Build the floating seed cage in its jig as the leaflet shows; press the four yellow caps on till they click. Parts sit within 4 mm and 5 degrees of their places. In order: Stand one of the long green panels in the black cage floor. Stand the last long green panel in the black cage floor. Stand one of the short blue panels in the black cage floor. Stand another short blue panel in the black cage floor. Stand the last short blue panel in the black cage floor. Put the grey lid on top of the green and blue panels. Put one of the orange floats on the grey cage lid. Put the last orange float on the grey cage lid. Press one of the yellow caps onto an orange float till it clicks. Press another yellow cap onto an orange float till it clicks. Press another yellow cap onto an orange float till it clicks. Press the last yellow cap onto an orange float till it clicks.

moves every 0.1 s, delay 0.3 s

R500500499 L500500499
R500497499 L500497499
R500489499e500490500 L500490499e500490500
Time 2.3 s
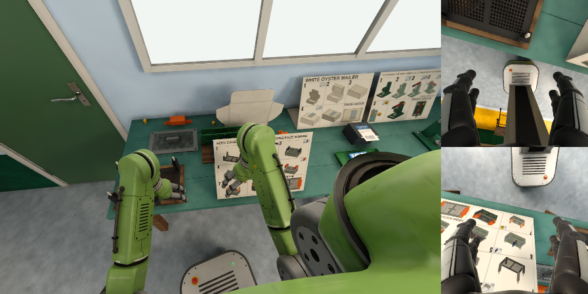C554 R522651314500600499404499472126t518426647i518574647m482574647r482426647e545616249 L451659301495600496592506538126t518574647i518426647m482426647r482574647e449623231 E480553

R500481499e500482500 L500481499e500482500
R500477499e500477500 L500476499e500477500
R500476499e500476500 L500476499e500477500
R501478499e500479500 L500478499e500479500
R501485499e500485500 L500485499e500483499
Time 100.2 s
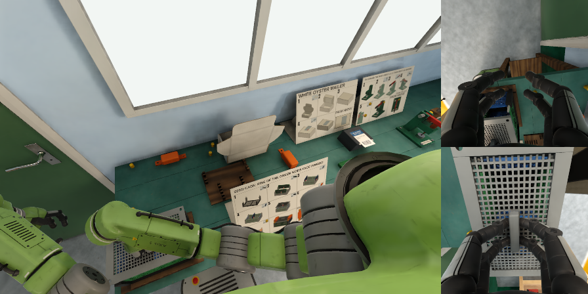C554 R441673274501600500527500404009t518487646i518513646m482513646r482488646e511631263 L365662280503600494480507598034t519525647i518475647m482475647r482525647e425623240 E480553

hold
hold
hold
hold
hold
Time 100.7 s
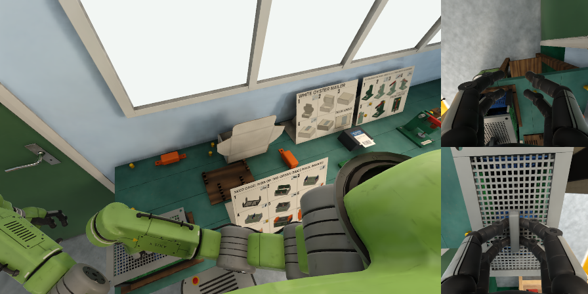C554 R441673273501600500527499404009t518487646i518513646m482513646r482488646e511631263 L365662280503600494480507598034t519525647i518475647m482475647r482525647e425623240 E480553

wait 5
R501501500
R501504500501500499500
R501506499502500498500
R501508499
R501510499
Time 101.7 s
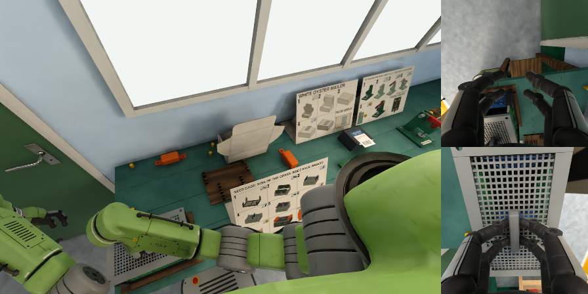C554 R441674274502600500527500404009t518487646i518513646m482513646r482488646e511631262 L365662280503600494480507598034t519525647i518475647m482475647r482525647e425623240 E480553

R501512499500501500500
R502513499
R502512500
R501509500
R501507500
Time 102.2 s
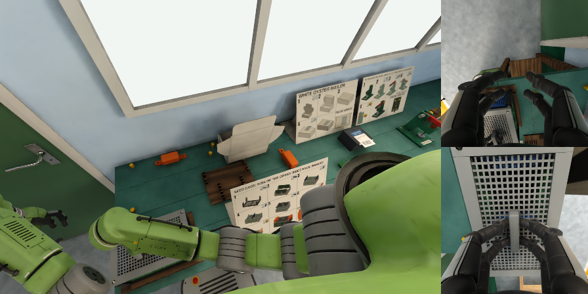C554 R441681273504600501526500404009t518487646i518513646m482513646r482488646e511633262 L365662280503600494480507598034t519525647i518475647m482475647r482525647e425623240 E480553

R501504499
hold
hold
hold
hold
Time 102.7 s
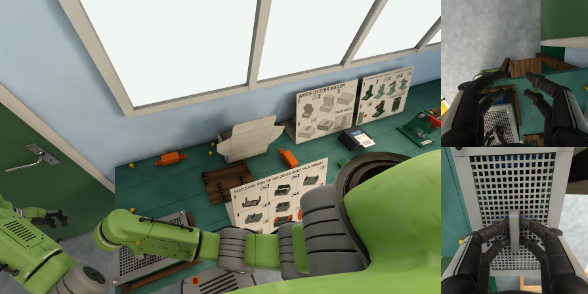C554 R440684274503600501526500404009t518487646i518513646m482513646r482488646e511634262 L365662280503600494480507598034t519525647i518475647m482475647r482525647e425623240 E480553

hold
Rt500524487i499467482m499468482r499533480
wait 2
R502502499t500513495i500482493m500482493r500518492
Rt500499500i500499500m500499500r500501500
Ri500501500m500501500r500499500
Rt500499500i500501500m500501500r500499500
Rt500499500i500502500m500502500r500499500
Rt500498500i500502500m500502500r500498500
Rt500491500i500509500m500509500r500491500
Rt500491500r500491500
Rt500494500m500506500r500493500
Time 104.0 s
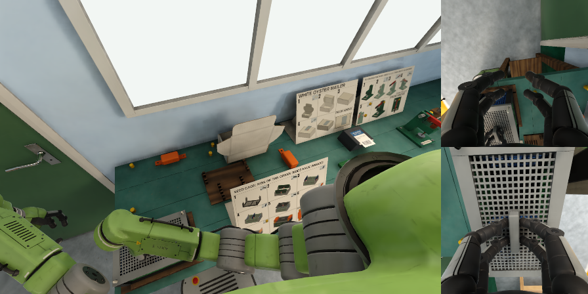C554 R440684273504600501526500404016t518484647i518516647m482516646r482484646e511635262 L365662280503600494480507598034t519525647i518475647m482475647r482525647e425623240 E480553

hold
Rm500501500
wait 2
R501494500t500494500i500506500m500506500r500494500
R503489501t500489500i500511500m500511500r500489500
R511483510t500484500i500516500m500516500r500484500
